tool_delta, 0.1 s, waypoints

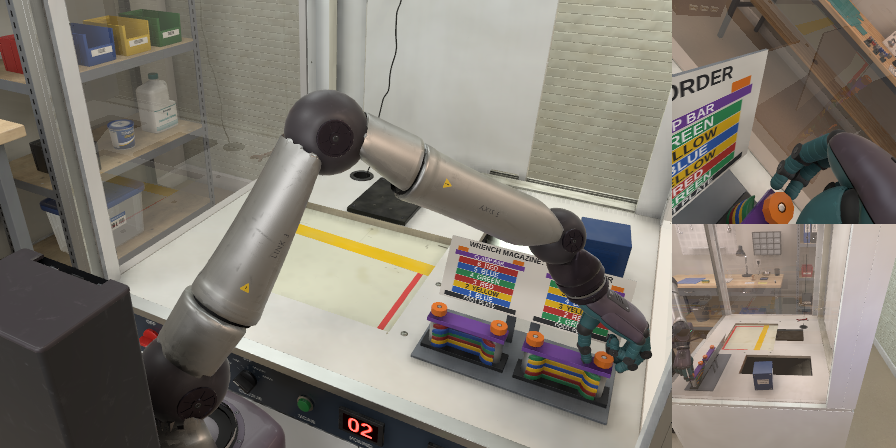R 412 608 677, -2 100 -1, 98 2 -20, 31, tips 15 24 125, 24 70 126, 6 70 125, -10 41 62, -22 40 57. Base. Camera 693, 0 49 87, 100 -1 0

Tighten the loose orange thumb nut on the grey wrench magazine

R500500499498500434501t499500500i500500500m500500500r500500504l501499501 B500500500
